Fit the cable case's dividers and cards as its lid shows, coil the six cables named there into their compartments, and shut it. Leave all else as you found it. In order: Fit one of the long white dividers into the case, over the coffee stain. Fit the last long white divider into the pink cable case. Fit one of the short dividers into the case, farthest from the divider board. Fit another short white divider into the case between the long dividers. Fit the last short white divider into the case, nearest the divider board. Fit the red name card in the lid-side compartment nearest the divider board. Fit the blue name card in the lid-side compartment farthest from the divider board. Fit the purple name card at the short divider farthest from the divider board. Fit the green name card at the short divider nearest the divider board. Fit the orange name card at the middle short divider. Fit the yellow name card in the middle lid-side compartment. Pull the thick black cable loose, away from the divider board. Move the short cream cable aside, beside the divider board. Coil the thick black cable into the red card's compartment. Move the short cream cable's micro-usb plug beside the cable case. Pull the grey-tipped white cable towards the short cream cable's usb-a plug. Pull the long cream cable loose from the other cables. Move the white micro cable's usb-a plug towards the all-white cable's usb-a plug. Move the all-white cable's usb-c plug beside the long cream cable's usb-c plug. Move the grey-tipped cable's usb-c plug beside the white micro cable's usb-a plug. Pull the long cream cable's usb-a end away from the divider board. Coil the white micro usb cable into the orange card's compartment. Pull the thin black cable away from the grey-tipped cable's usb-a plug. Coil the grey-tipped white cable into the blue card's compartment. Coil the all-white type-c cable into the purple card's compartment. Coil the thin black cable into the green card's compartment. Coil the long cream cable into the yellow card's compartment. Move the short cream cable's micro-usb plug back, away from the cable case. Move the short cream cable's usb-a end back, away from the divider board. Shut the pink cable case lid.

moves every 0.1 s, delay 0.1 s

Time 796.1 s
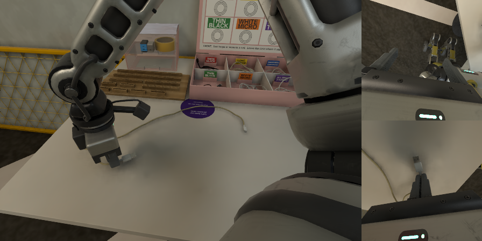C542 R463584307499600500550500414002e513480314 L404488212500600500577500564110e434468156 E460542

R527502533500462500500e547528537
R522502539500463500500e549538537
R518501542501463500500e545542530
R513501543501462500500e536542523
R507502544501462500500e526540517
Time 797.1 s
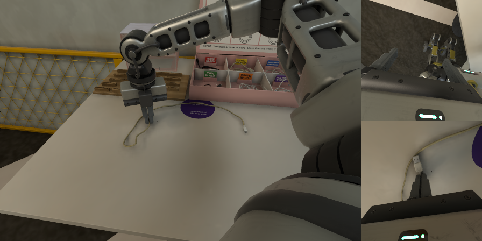C542 R475586346500600500595500530002e544510336 L404489212500600500577500564110e434468155 E460542

R498501503
hold
R499497499
R500489500
R500479500
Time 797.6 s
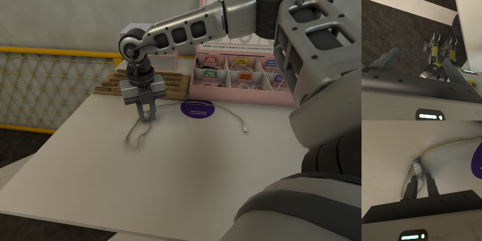C542 R474586348500600499593500537022e542511337 L404489212500600500577500564110e434468155 E460542

R500472500
R500471500
R500476500
R501484500
R501493500500500500500
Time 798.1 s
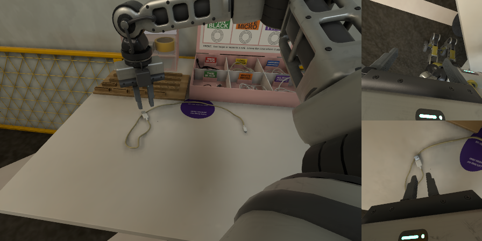C542 R474573348500600500593500537022e544506335 L404489212500600500577500564110e434468155 E460542

R500498500
hold
hold
R508491511507502501540
R518481523514503502540
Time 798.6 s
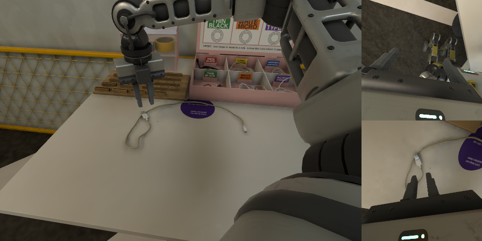C542 R474571348500600501593500537022e544506335 L404489212500600500577500564110e434468155 E460542

R528470535521505503540e532487490
R534464543526507503540e537488488
R537459546529507503540
R538457547530507503540e538506490
R539456547530507503534e536513491
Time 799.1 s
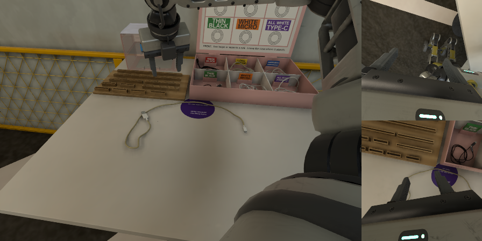C542 R491553369497590543597492525071e561501330 L404488212500600500577500564110e434468155 E460542

R540456547530507503500e533514490
R540457547529507503500e529514490
R540460547527507503500e526520492
R541464547523506503500
R543469546520505502500
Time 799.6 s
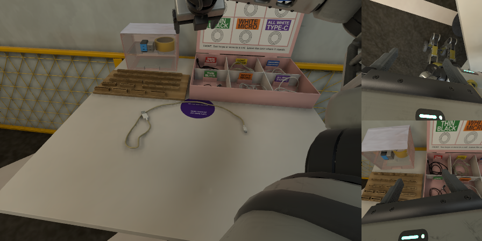C542 R512531393500557582599490507095e578509325 L404488212500600500577500564110e434468156 E460542

R543473546518504502500
R543476546516504502500
R543478546515504502500
R543478545514503501500
R543479545514503501500
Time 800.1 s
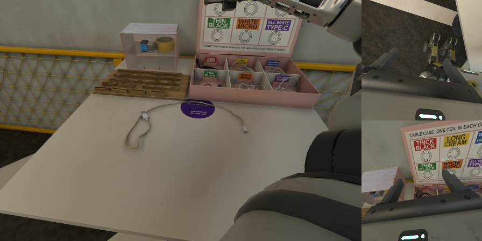C542 R535518418505531595600493497095e586518322 L404488212500600500577500564110e434468155 E460542

R543479545514503502500
R543479545514503502500e494494504
R542479544514503502500
R541478543514503502500
R538481541512503502500
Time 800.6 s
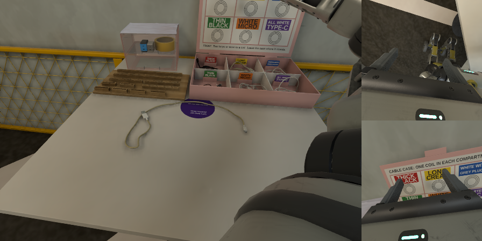C542 R558506442511506599599497490095e585517323 L404488211500600500577500564110e434468156 E460542

R530484532510502501500
R520489522507501501500
R509494511504501501500
R502497504
hold
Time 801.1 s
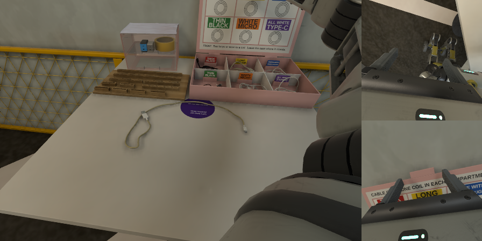C542 R570500454514493599599500486095e574515329 L404488212500600500577500564110e434468155 E460542

hold
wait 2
R499500500
R499501500
hold
hold
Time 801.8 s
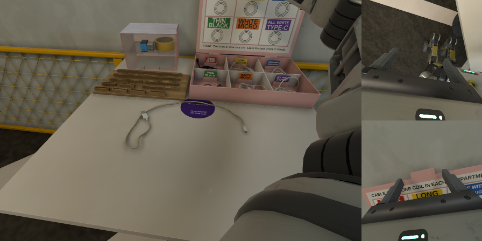C542 R570500454514493599599500486095e574515329 L404488212500600500577500564110e434468156 E460542

R500500500
hold
R502500499 B500500501
R504500499 L500500499 B500500503
R506500498500501500500 L500500497500499500500 B500500507
R508500498 L500501496 B500500510
R510499497500501500500 L500501495500499500500 B500500514
R515499496500502500500 L501501495501498500500 B500500516
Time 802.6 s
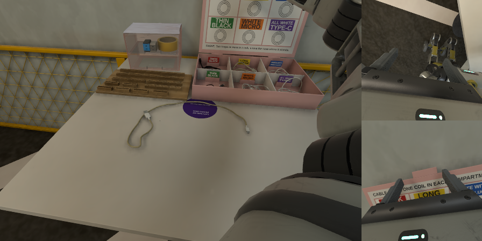C542 R572500453515493599599500485095e575515329 L404488211500600500576500565110e434468155 E460542

R518500494500502500500 L501501496 B500500519
R524500492500503500500 L500501496500499500500e505500498 B500500520
R527500491500504500500 L500501497 B500500522
R530500490500504500500 L500500498500499500500 B500500523
R531500489500504500500 L500500498 B500500523
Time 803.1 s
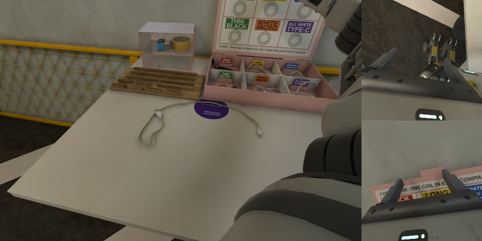C542 R583500450519494598598500481095e581517326 L405489208500600501575499567110e436469153 E460542

R533500488500504500500 B500500522
R534500487500504500500 L500500500 B500500520
R533500487500504500500 L500500502 B500500519
R531500487500504500500 L500500503500501500500 B500500517
R527500488500504500500 L500499503 B500500514
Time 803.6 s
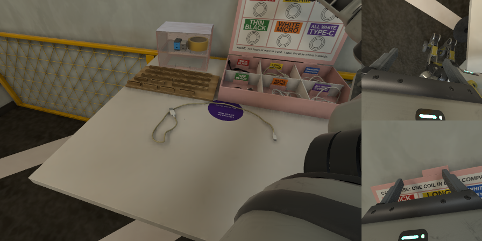C542 R600500443526494596596500473095e588522321 L405489208500600501574499567110e436469153 E460542

R525500489500503500500 L500499503500501500500 B500500511
R521500490500503500500 L500499504499501500500 B500500508
R517500492 L500499505499502500500
R513500494500502500500 L499499505
R512500495 L499499504500501500500
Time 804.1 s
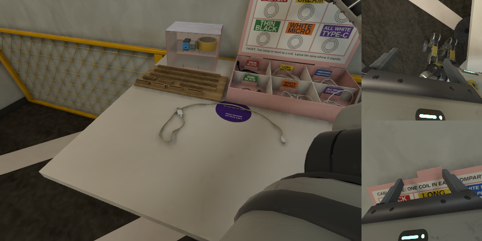C542 R613500438532494595595500468095e593525317 L405488210500600500576500565110e435468155 E460542

R507500496 L500500503
hold
R501500500
hold
R500500500
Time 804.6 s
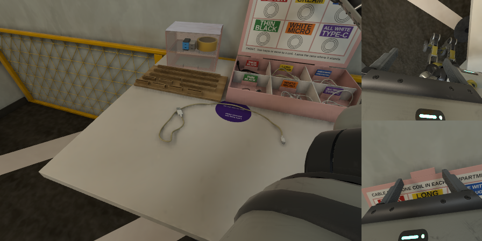C542 R616500436533494594594500467095e594526316 L404488211500600500576500565110e435468156 E460542

hold
hold
R504499510
R507498519
R507498522
R507498519
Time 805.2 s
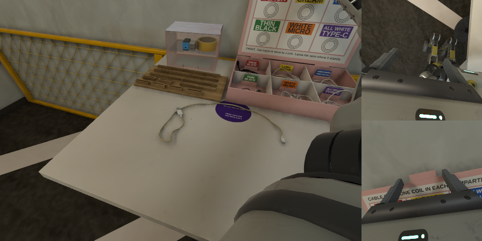C542 R618500441533494594594500467095e590522319 L404488211500600500576500565110e435468156 E460542

R505497511
R502497504501501500500
hold
R500501500500500500460
R500500500500500500460
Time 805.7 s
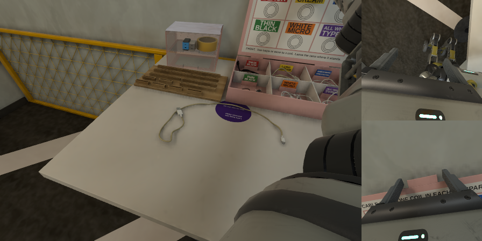C542 R620499445533493594594500467095e580517326 L404488211500600500576500565110e435468156 E460542

R500500500500500500460
R500500500500500500490
R500500500500500500490
R500500500500500500490
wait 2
R498500496498500501500
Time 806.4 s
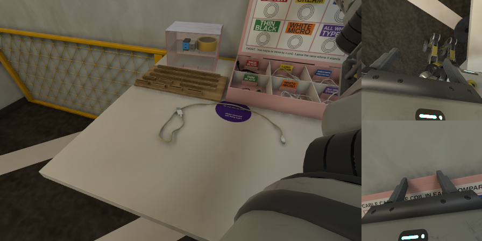C542 R620499445533493594594500467070e580517326 L404488211500600500576500565110e435468156 E460542

R496498490497500501500
R493496481494500502500
R491496474492500503500
R488496468491499504500
R487497464489499504500
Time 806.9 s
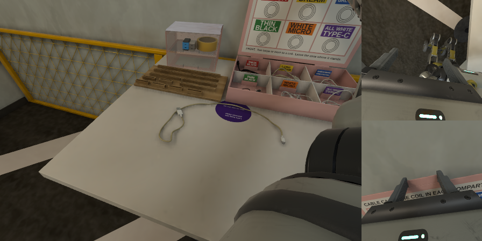C542 R617497437534503594594500466070e590521319 L404488211500600500576500565110e435468156 E460542

R485500458487499505500
R483501453486499505500
R482506449485499505500
R482509448484499506500
R482514447483499506500
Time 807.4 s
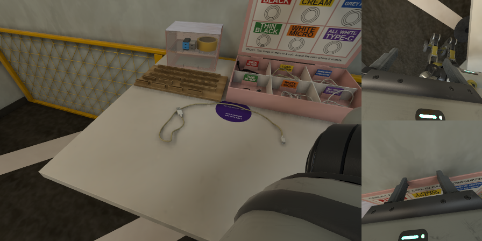C542 R608499413532527591594500466070e598532311 L404488211500600500576500565110e435468156 E460542

R482518448483500506500
R482522449483500506500
R483526450483500506500
R484530452483499506500
R484533454482500506500e507509487
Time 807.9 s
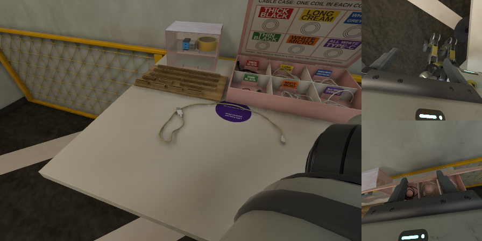C542 R599511387528554579594500467070e601539306 L404488211500600500576500565110e435468155 E460542

R485537458482500507500e510506482
R486540460482499506500e512504478
R487544463482499506500e513504474
R488546467482500506500e513501472
R489546472483500506500e513497470
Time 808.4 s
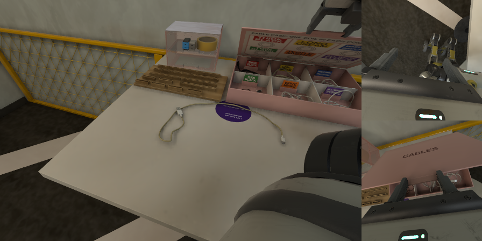C542 R592532366521578559594500467070e606544295 L404488211500600500576500565110e435468156 E460542

R491545476484500506500e512492471
R492544479484500505500e511489473
R493543483485500505500e508487479
R495541486486500505500e506484483
R496538489486500505500e504487490
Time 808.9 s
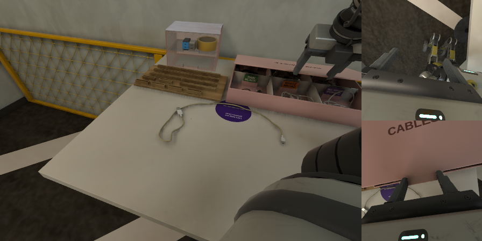C542 R588555356514591539594500467070e612540280 L404488211500600500576500565110e435468156 E460542

R497534492487500504500
R497532494488500504500
R498527496490500504500
R498523497490500503500
R499519498492500503500
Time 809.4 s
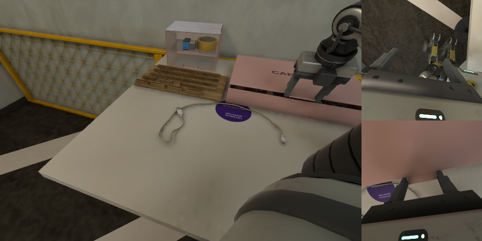C542 R588570354509596525594500467070e613537277 L404488211500600500576500565110e435468156 E460542

R499519498493500503500
hold
R499511498
hold
hold
